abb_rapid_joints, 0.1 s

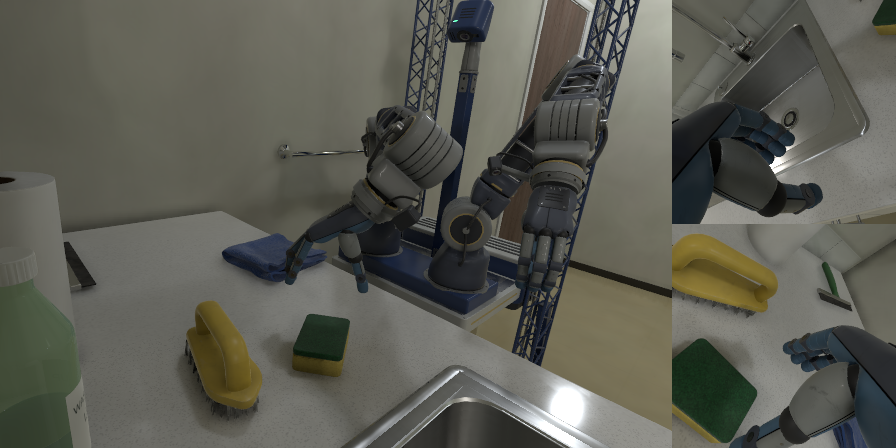R joints -38 52 12 42 -46 93 100, 736 212 1008, 0 0 -100, 60 -80 0, 81, tips 12 -11 103, 18 89 104, 3 90 105, -11 90 102. L joints -61 -27 -84 114 -37 35 13, 559 407 1048, 0 0 -100, -94 -35 0, 40, tips 13 -13 105, 18 -66 105, 3 -66 105, -11 -66 102. Torso joints 446. Camera 1083 568 1245, -68 -67 -30, -72 69 7
T_ROB_R: MoveAbsJ [-38.3,51.8,11.9,42.5,-45.9,92.9,99.7], vmax, fine, tool0;
T_ROB_R: g_MoveTo 80.6;
T_ROB_R: Set_thumb [12.3,-10.8,102.9];
T_ROB_R: Set_index [18.0,89.0,104.2];
T_ROB_R: Set_middle [3.1,89.6,105.3];
T_ROB_R: Set_ring [-10.9,90.0,102.0];
T_ROB_L: MoveAbsJ [-60.8,-27.4,-84.2,113.9,-36.9,35.2,12.7], vmax, fine, tool0;
T_ROB_L: g_MoveTo 40.3;
T_ROB_L: Set_thumb [12.7,-12.7,104.5];
T_ROB_L: Set_index [17.6,-65.8,105.4];
T_ROB_L: Set_middle [3.1,-65.6,105.3];
T_ROB_L: Set_ring [-10.9,-66.0,102.0];
Set_torso [446.0];

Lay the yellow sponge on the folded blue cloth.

T_ROB_R: MoveAbsJ [-39.8,56.9,11.6,35.3,-46.2,94.1,98.1], vmax, fine, tool0;
T_ROB_R: Set_thumb [12.4,-10.8,102.9];
T_ROB_R: Set_index [17.9,89.0,104.2];
T_ROB_R: Set_middle [3.2,90.0,104.7];
T_ROB_R: Set_ring [-10.8,90.2,101.9];
T_ROB_L: MoveAbsJ [-60.8,-27.4,-84.2,113.8,-36.8,35.2,12.6], vmax, fine, tool0;
T_ROB_L: Set_thumb [12.6,-12.8,104.5];
T_ROB_L: Set_index [17.3,-66.0,105.1];
T_ROB_L: Set_middle [3.0,-66.0,105.3];
T_ROB_L: Set_ring [-10.9,-66.1,102.0];
